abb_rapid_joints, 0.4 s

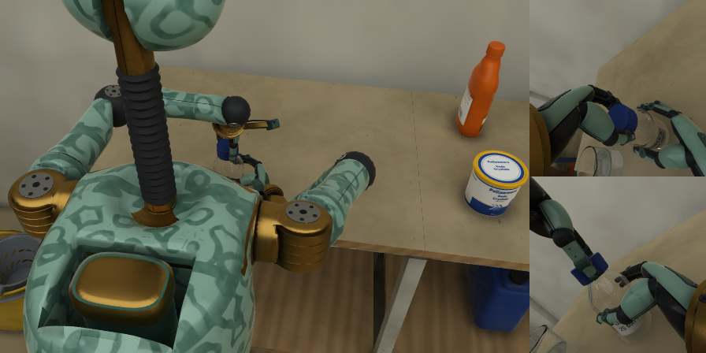R joints 78 23 39 92 -54 60 54, 452 -4 74, 25 95 -17, 97 -26 0, 61, tips 13 4 105, 19 77 105, 4 78 106. L joints 93 0 80 80 60 94 -69, 455 -2 133, 0 0 -100, -87 -50 0, 39, tips 12 -12 104, 20 -64 105, 6 -65 105. Torso joints 743. Camera -389 -198 892, 71 10 -70, 15 -99 2
T_ROB_R: MoveAbsJ [78.1,23.2,38.6,91.6,-54.0,59.7,54.2], vmax, fine, tool0;
T_ROB_R: g_MoveTo 61.0;
T_ROB_R: Set_thumb [13.2,3.8,104.5];
T_ROB_R: Set_index [18.5,76.9,105.3];
T_ROB_R: Set_middle [4.0,77.8,105.6];
T_ROB_L: MoveAbsJ [93.5,-0.1,80.3,80.0,60.0,94.2,-69.2], vmax, fine, tool0;
T_ROB_L: g_MoveTo 39.3;
T_ROB_L: Set_thumb [12.3,-12.4,104.4];
T_ROB_L: Set_index [20.4,-63.8,105.4];
T_ROB_L: Set_middle [5.5,-64.9,105.2];
Set_torso [743.0];

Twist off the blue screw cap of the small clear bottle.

T_ROB_R: MoveAbsJ [77.9,23.1,38.4,91.3,-54.0,59.5,54.2], vmax, fine, tool0;
T_ROB_R: g_MoveTo 46.1;
T_ROB_R: Set_thumb [14.8,55.8,86.6];
T_ROB_R: Set_index [17.5,43.1,99.3];
T_ROB_R: Set_middle [3.1,57.8,102.6];
T_ROB_L: MoveAbsJ [90.0,-19.8,81.9,41.4,65.7,106.9,-56.1], vmax, fine, tool0;
T_ROB_L: g_MoveTo 25.5;
T_ROB_L: Set_thumb [13.9,-21.7,103.3];
T_ROB_L: Set_index [19.5,-57.8,104.2];
T_ROB_L: Set_middle [5.5,-59.0,104.3];
